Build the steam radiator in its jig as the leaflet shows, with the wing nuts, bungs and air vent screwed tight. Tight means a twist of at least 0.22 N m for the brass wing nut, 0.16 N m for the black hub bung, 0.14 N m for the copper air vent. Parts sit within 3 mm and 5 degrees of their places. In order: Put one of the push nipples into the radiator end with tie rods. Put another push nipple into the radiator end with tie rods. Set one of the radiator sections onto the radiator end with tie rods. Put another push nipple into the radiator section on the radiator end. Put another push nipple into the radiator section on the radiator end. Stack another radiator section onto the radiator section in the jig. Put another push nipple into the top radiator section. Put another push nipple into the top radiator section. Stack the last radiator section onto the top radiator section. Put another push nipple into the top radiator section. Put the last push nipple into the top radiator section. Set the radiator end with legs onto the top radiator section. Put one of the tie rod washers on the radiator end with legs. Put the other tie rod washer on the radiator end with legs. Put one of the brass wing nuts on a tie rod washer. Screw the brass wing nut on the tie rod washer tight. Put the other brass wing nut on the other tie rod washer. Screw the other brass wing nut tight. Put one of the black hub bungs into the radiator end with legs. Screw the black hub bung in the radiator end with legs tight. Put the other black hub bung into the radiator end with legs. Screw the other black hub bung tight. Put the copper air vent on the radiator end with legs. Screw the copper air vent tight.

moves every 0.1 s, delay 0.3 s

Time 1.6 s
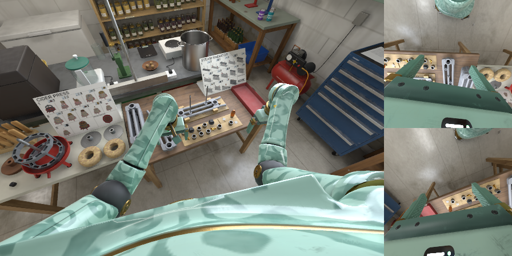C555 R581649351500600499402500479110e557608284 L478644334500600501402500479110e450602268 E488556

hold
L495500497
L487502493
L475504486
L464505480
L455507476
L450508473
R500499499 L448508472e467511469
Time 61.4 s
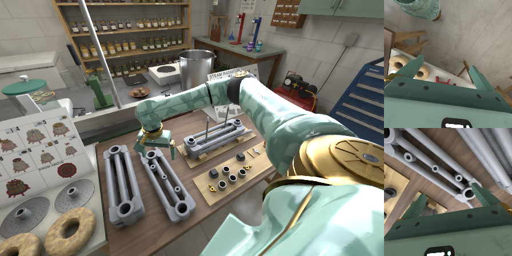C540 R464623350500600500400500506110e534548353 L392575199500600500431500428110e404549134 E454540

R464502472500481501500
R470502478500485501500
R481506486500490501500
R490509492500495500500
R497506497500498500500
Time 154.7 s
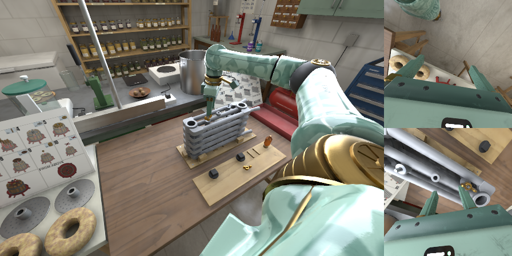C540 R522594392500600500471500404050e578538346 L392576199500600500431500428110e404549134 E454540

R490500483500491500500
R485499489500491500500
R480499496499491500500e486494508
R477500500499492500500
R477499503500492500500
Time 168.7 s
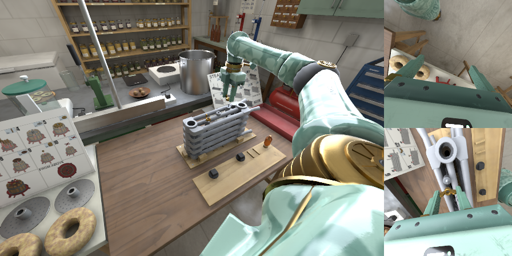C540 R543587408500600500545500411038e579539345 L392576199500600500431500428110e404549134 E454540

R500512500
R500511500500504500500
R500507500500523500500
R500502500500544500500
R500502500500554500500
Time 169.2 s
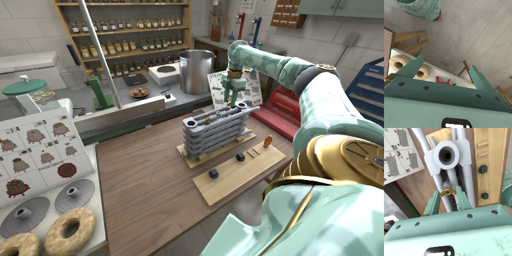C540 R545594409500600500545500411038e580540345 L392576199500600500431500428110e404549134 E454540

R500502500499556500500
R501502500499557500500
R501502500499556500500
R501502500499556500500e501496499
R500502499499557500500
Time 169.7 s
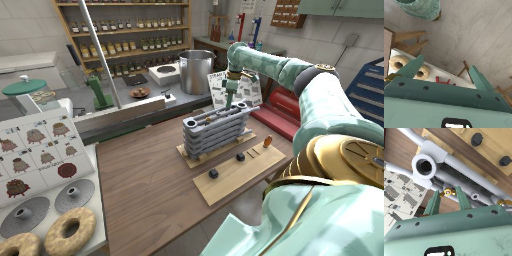C540 R545595409500600500462500407038e580541345 L392576199500600500431500428110e404549134 E454540

R500502499499556500500
R500502499499552500500
R500502499499534500500
hold
hold
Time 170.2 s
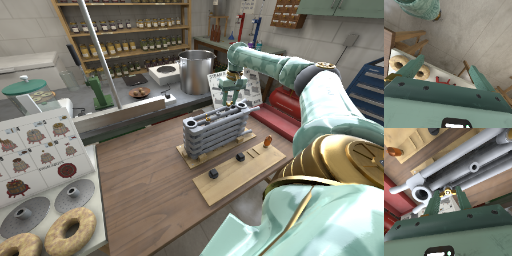C540 R545595409500600500401500485038e580540345 L392576199500600500431500428110e404549134 E454540

hold
R500500500500500500500
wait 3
R500500500500500500514
R500500500500500500512
hold
hold
R500498502500499500500
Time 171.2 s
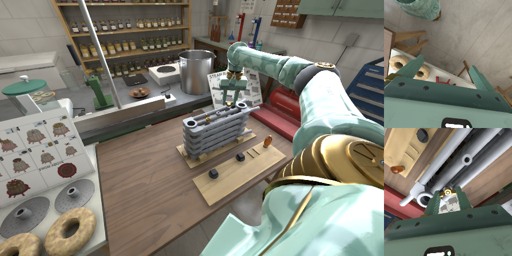C540 R545595409500600500400500505043e579539345 L392576199500600500431500428110e404549134 E454540

R501494508500496500500
R504493513500493500500
R511496514500491500500
R520499511500491500500
R525500505501491500500
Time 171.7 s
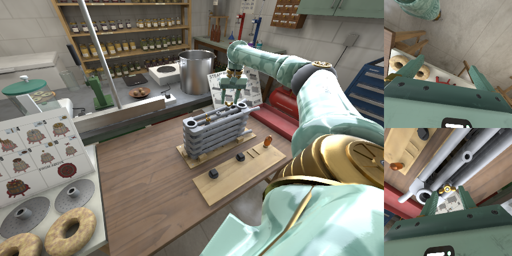C540 R545593411500600500400500501050e578539346 L392576199500600500431500428110e404549134 E454540

R524500498501492500500
R516499490500492500500
R508499484500491500500
R504500482500491500500
R501500482500491500500
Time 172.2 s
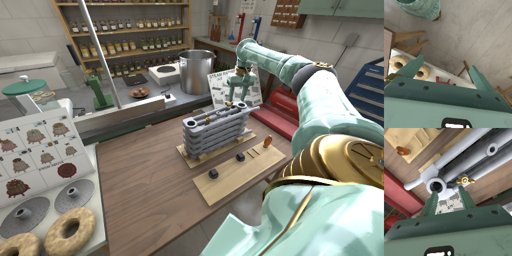C540 R556593414500600500401500484050e578539346 L392576199500600500431500428110e404549134 E454540

R493499485500491500500
R486500491499492500500
R481500496499492500500
R481500502500491500500
R484500511500491500500
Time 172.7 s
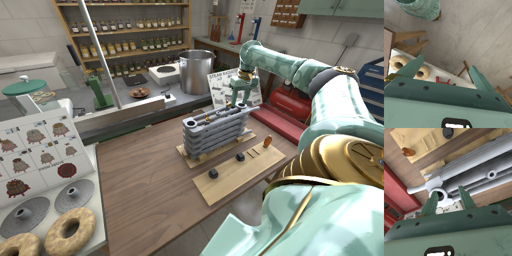C540 R555593406500600501405501468049e587540341 L392575199500600500431500428110e404549134 E454540

R488500518500492500500
R489500520500492501500
R493500520500491501500
R501499519501491500500
R509499516501492500500
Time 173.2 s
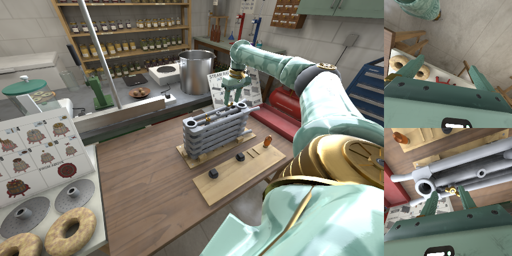C540 R547593411500600500412500453050e580540345 L392576199500600500431500428110e404549134 E454540

R515500512501492500500
R517500506501492499500
R517500497501491499500
R513500492500493500500
R507500494500496500500
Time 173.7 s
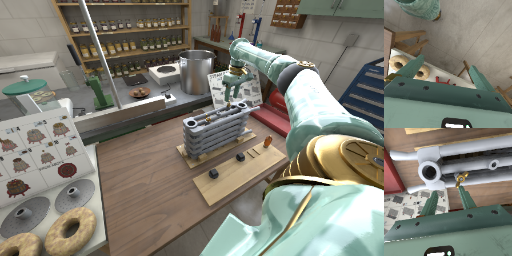C540 R550593419500600500420500439050e570540349 L392576199500600500431500428110e404549134 E454540

hold
hold
R505500493500497500500
R509500487500493500500
R505499484500491500500
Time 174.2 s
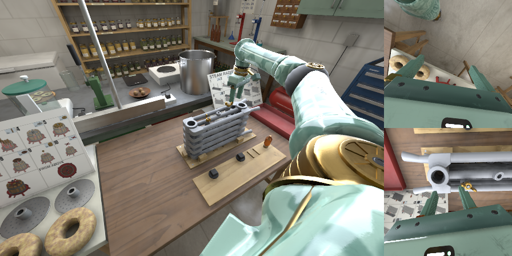C540 R554593417500600500426500433050e575540347 L392576199500600500431500428110e404549134 E454540

R495499484500491500500
R486500486499491500500
R483500490499491500500
R481499498499491501500
R480499507500491501500
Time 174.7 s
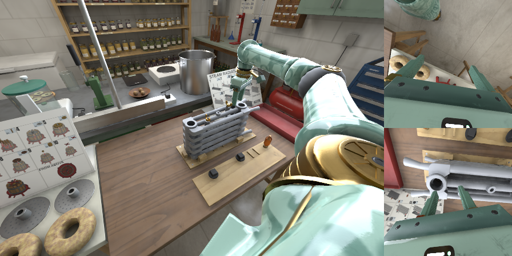C540 R554593410501600501435501424049e582541343 L392576199500600500431500428110e404549133 E454540

R480499512500491500500e479496510
R481500514500492500500
R489499516500492500500
R498500518501491500500
R505500518501492500500
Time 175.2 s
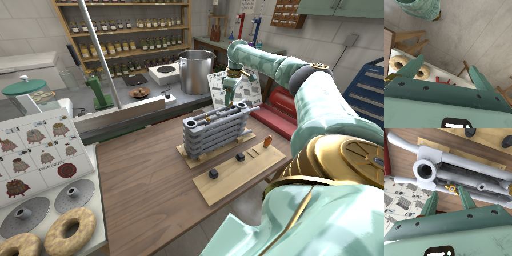C540 R544593412500600500449500414050e577540346 L392576199500600500431500428110e404549134 E454540

R510500515501492500500
R514500508501491500500
R517500500501491500500
R519500495500492500500
R518500492500492500500
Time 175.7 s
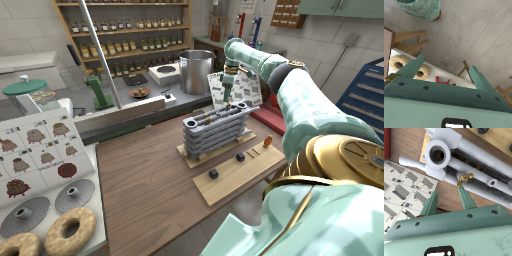C540 R545594421500600500464500407050e565540351 L392576199500600500431500428110e404549134 E454540

R512500488500491500500
R504499483500491500500
R496499481500491500500
R491499483500491500500
R484500489499491500500
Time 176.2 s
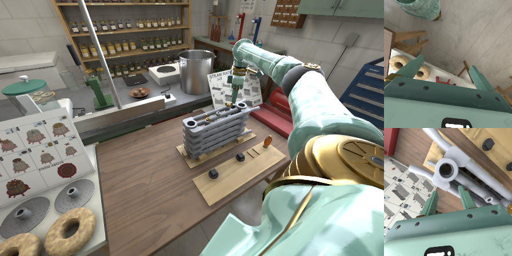C540 R552594417500600500479500402049e573541348 L392576199500600500431500428110e404549133 E454540

R479500496499492500500
R476500500500492500500
R477499503500491500500
R482499508500491500500
R488499514500492501500
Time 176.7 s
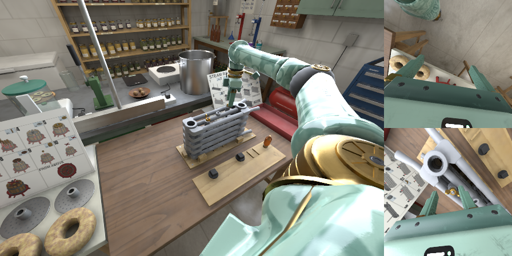C540 R545594411500600500495500400050e578541346 L392576199500600500431500428110e404549134 E454540

R495500518500492501500
R501500518500491500500
R508500514501491500500
R515500508501492500500
R519500504501492500500
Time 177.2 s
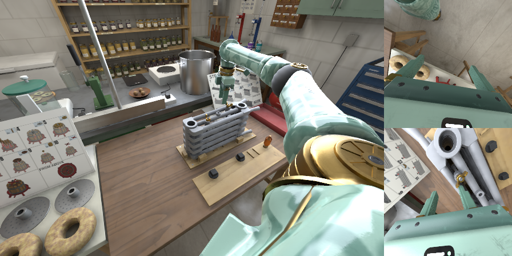C540 R539594418500600499512499401050e567541350 L392576199500600500431500428110e404549134 E454540

R520500502501491500500
R516500495500491500500
R511500487500491500500
R506499482500492499500
R501499480500492499500
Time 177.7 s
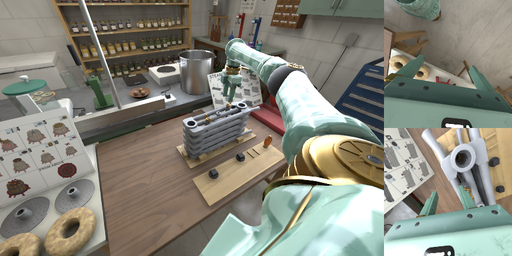C540 R546594421499600500528500404049e565542351 L392576199500600500431500428110e404549134 E454540

R493500482500491500500
R486500486500491500500
R489502490499495500500
R497504491
R503504493
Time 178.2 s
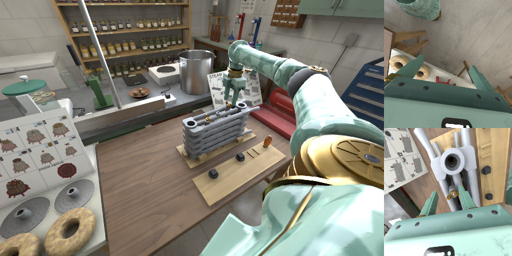C540 R546594412500600501543501410049e576542346 L392576199500600500431500428110e404549134 E454540

R504503495
R502502497
R500500499500500500460
R500499500500500500460
R500499500500500501460
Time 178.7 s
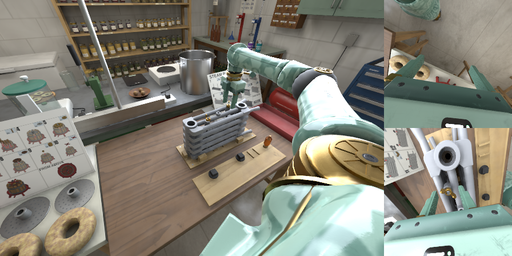C540 R545596409500600500545500411050e579542345 L392576199500600500431500428110e404549134 E454540

hold
R500500500500500500500
hold
hold
R500500500500520500500
R500500500500541500500e500497501
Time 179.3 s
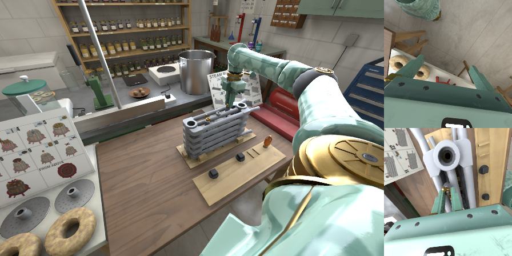C540 R545596409500600500545500411015e580542345 L392576199500600500431500428110e404549134 E454540

R500500500500548500500
R500500500499549500500
R500500500499549500500
R500500500500549500500
R500500500500549500500
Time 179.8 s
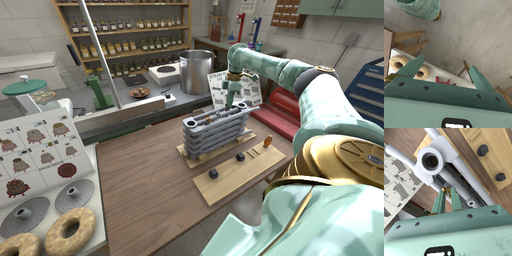C540 R545596409500600500490500400015e580542345 L392576199500600500431500428110e404549134 E454540

R500500500499549500500
R500500500499549500500e499495501
R500500500500549500500
R500500500500549500500
R500500499500548500500
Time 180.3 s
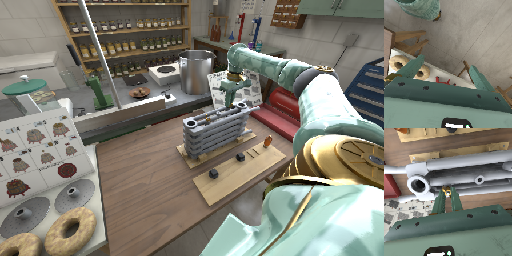C540 R545596409500600500415500448015e580541345 L392576199500600500431500428110e404549134 E454540

R500500499499549500500
R500500499499547500500
R500500500500537500500
R500499500500494500500
hold
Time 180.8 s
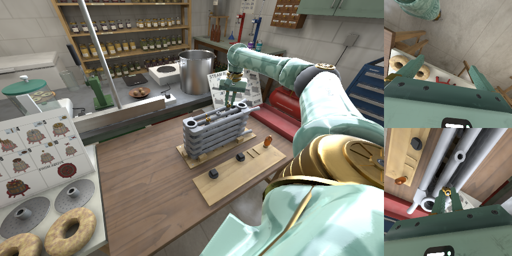C540 R545596408500600500406500535015e580540345 L392576199500600500431500428110e404549134 E454540

hold
hold
hold
R500500499500500500531
hold
hold
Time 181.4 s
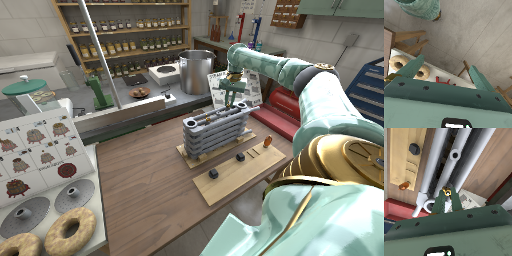C540 R545596409500600499408501538015e579540345 L392576199500600500431500428110e404549134 E454540

R501499500
R501498500
R500491499500499500500
R499483498500497500500
R497483492500491500503
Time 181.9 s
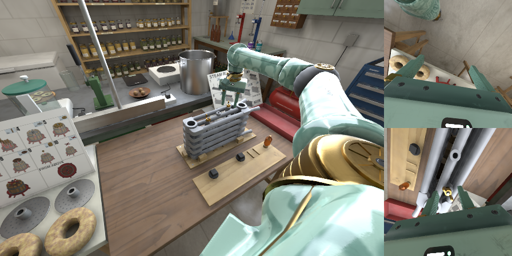C540 R545596408500600499408501538046e580540345 L392576199500600500431500428110e404549134 E454540

R495489484500483500500
R493498474500471500495
R490505466500462500500
R488508461500457500500
R487509459500456501500
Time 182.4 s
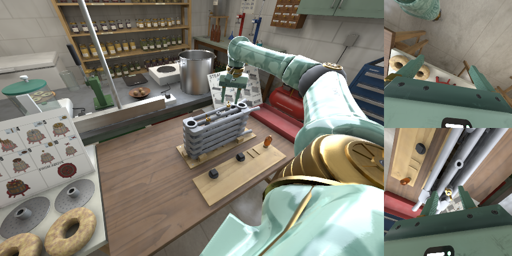C540 R543589404500600500402500520049e582539344 L392576199500600500431500428110e404549134 E454540

R487509459499455501500
R487509459499454500500
R487509459499454500500
R487509458499455500500
R487509458499454500500
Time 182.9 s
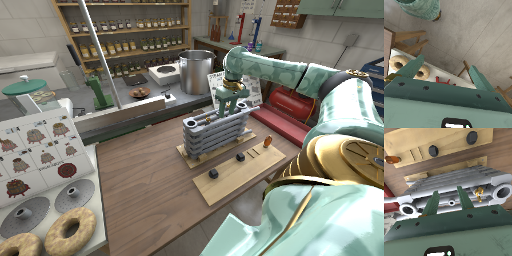C540 R537594383500600501418501442044e592541337 L392576199500600500431500428110e404549134 E454540

R487509459499454500500
R487510459499454500500
R487512459499455500500
R489521464499461500500
R491534470499467500500
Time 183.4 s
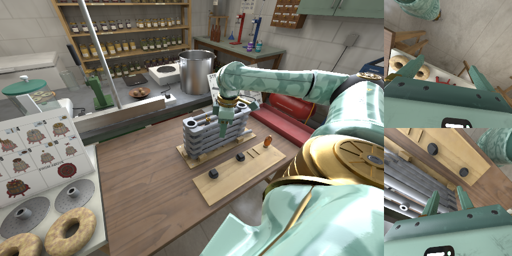C540 R529599361500600501491501400044e596542333 L392576199500600500431500428110e404549134 E454540

R494546481499479501500
R497553490499489501500
R499549496
R500542499
R500531500
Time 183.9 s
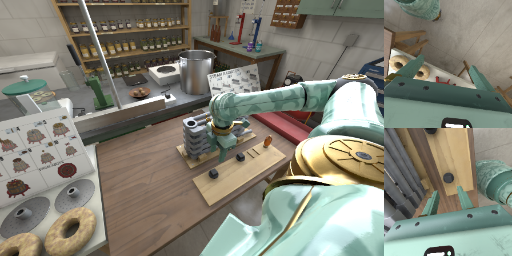C540 R525616346500600500547500412044e594543335 L392576199500600500431500428110e404549134 E454540

R500522500e492502507
R501511501
hold
hold
R500500500
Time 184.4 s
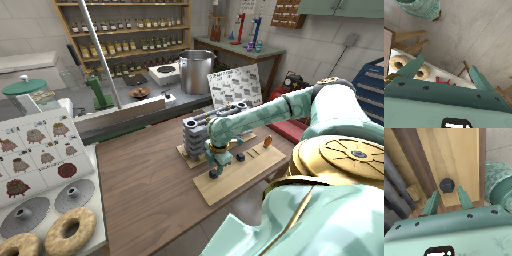C540 R524635345500600499549499413044e589547339 L392576199500600500431500428110e404549134 E454540

hold
R500505500500504500500
R499511500501508500500
R499514500501506500500
R500514500500503500500
R501510500
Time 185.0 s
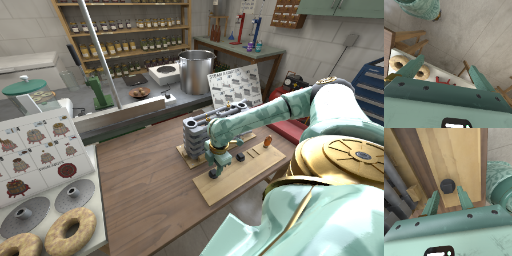C540 R524636345500600500547500412044e588547340 L392576199500600500431500428110e404549134 E454540

R500504500500500500460
R500500499500500500460
R500499499500500500460
R500499500500500500490
R500498500500500500490
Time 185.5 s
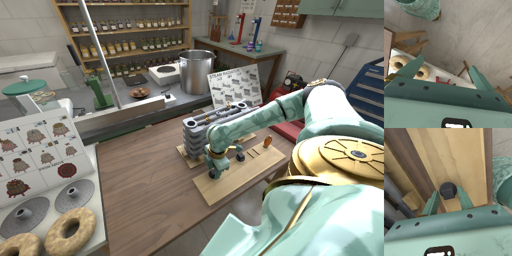C540 R524642345500600500542500409044e585548341 L392576199500600500431500428110e404549134 E454540

R500490500500500500490
R500479499
R500465500
R500452500
R500443500
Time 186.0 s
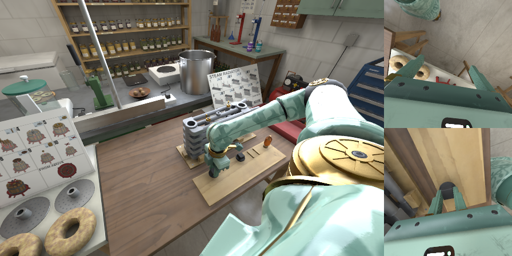C540 R524639345500600500542500409025e586548341 L392576199500600500431500428110e404549134 E454540

R500440500500499500500
R499440502500495500500
R497442505500490500500
R492454510500479499500
R488467516500467499500
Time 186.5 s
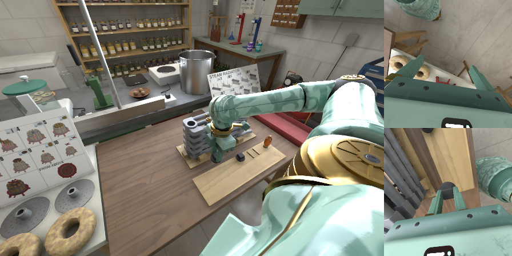C540 R524611345499600501543501410025e594543335 L392576199500600500431500428110e404549134 E454540

R484480521500460500500
R483489523500457500500
R484493522500456500500
R484494522501455501500e483495512
R484494522501455501500e481494511
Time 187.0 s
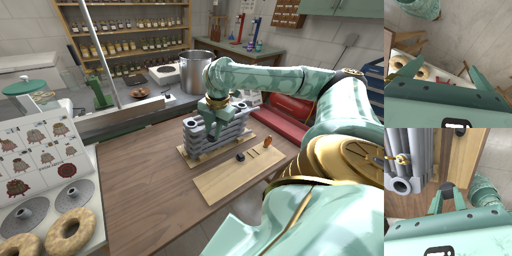C540 R518592353500600500583500444025e590541338 L392576199500600500431500428110e404549134 E454540

R484494523501455501500e482496510
R484495522500457501500
R484495521500459501500
R486495518501463500500
R489495515501470500500
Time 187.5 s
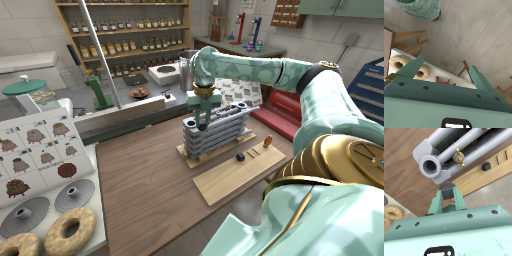C540 R509589365500600500597500525025e580539345 L392576199500600500431500428110e404549134 E454540

R493496511501478501500
R495497508501485501500
R498499504501492500500
R499499501500497500500
hold
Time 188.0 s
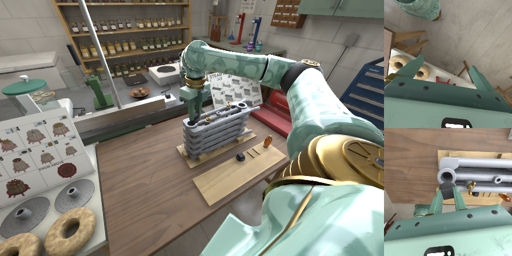C540 R503587374500600500568500573025e571539349 L392576199500600500431500428110e404549134 E454540

hold
R496504504
R492508507
R493511506
R496512503
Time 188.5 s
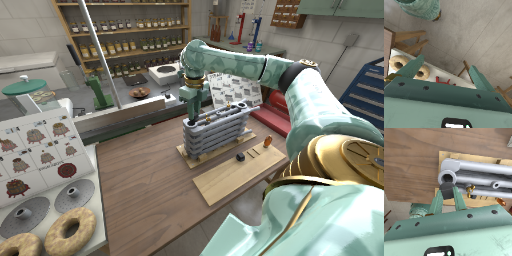C540 R502587375500600500565500576025e570539349 L392576199500600500431500428110e404549134 E454540

R499511501
R501508500501504500500
R501504500500523500500
R501501500500544500500
R501501500500554500500e500493500
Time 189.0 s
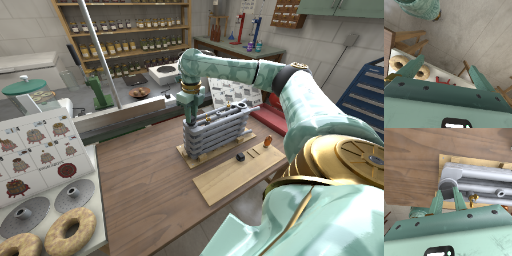C540 R500594377500600500565500576025e567541350 L392575199500600500431500428110e404549134 E454540

R501502500500556500500
R501502500500556500500
R501502500500555500500
R501502499499555500500
R501502499499556500500
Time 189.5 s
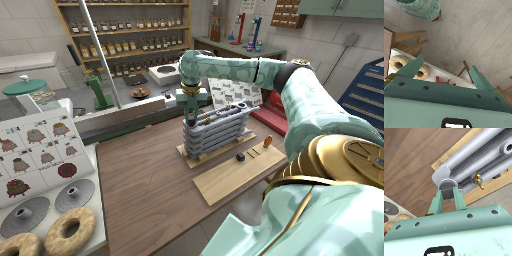C540 R500594377500600500600500500025e567539350 L392576199500600500431500428110e404549134 E454540

R501502499499556500500e499493500
R502502499499556500500
R502502499499556500500
R502502499499556500500
R501502498499555500500
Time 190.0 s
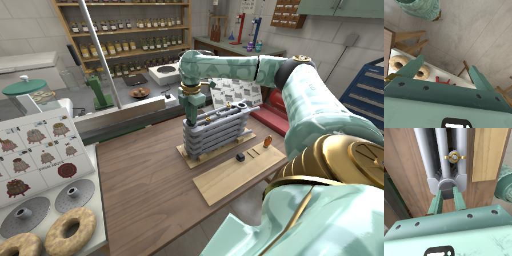C540 R500595377500600501551501414025e567537350 L392576199500600500431500428110e404549134 E454540

R501502498499555500500
R501501498499556500500
R501500498499556500500e500493500
R501500498499556500500
R501499498499556500500
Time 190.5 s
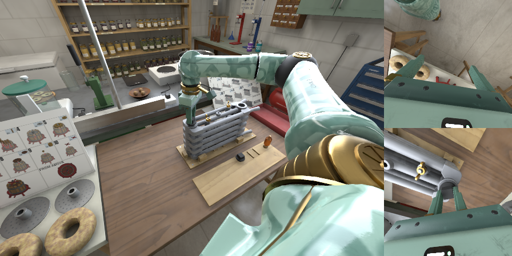C540 R500595377500600501452501412025e567535350 L392576199500600500431500428110e404549134 E454540

R501498498499556500500
R500498498499556500500
R500498498499555500500e498491498
R500497498499552501500
R500497498499533501500
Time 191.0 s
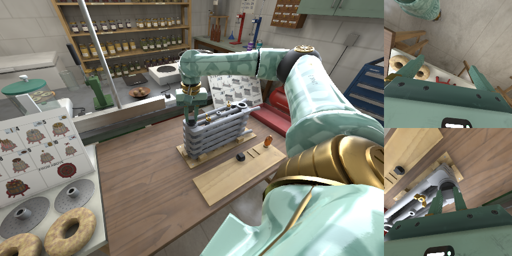C540 R500594377501600501400501498025e567531349 L392575199500600500431500428110e404549133 E454540

hold
hold
hold
R500499499500500500500
hold
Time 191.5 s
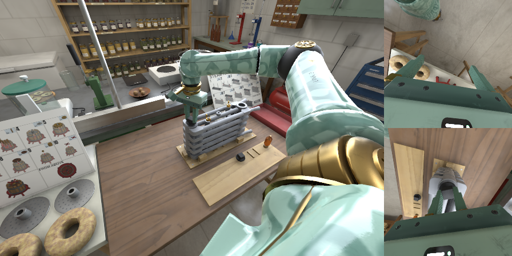C540 R500594377500600500417500555025e566529349 L392575199500600500431500428110e404549133 E454540

hold
hold
R501499499500500500526
hold
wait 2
R500500500500491500500
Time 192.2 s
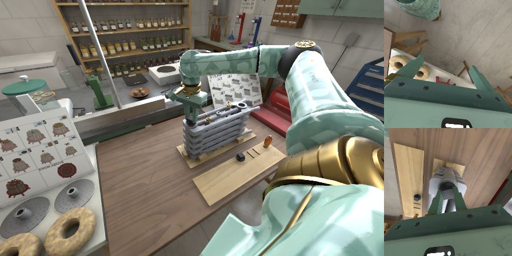C540 R500594377500600500417500555040e566529349 L392576199500600500431500428110e404549133 E454540

R499499499499469500500
R500498499499450501500
R500499499500443501500
R500500500501443500500
R501500500501443500500
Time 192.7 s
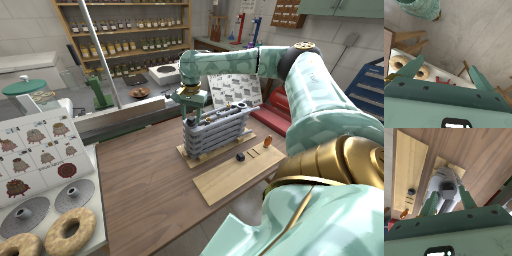C540 R500594377500600500404500528051e566530350 L392576199500600500431500428110e404549134 E454540

R501500500500443500500
R501500500500444500500e501502500
R500500500500444500500
R500499500500443500500
R500500499500443500500
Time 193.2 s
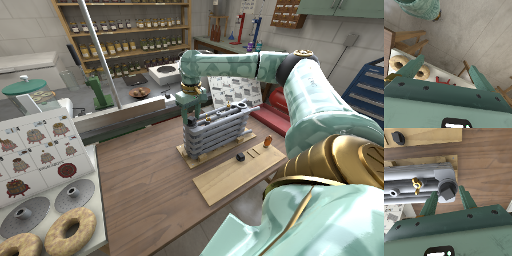C540 R500594377500600500430500429051e567534350 L392576199500600500431500428110e404549134 E454540

R500500499500443501500
R500500500500443500500
R501500500500443500500
R500500500500443500500e500501500
R500500500501443501500
